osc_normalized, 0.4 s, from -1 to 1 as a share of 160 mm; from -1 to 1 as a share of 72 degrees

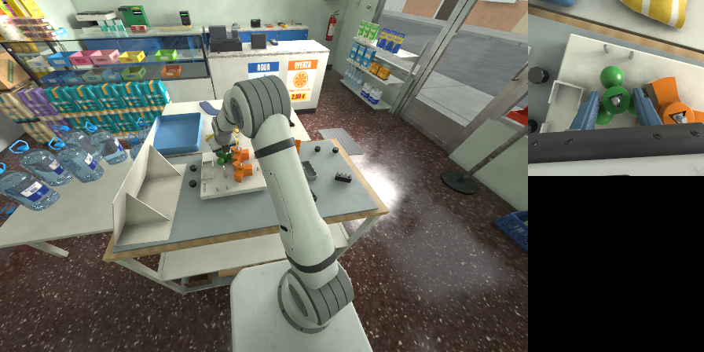R 700 217 107, 41 15 -90, 35 -94 0, 45. Base. Camera 1 136 678, 66 -12 -74, -18 -98 0

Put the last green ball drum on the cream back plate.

[0.002, -0.095, 0.246, 0.000, 0.004, -0.030, 0.00, 0.000, 0.000, 0.000]
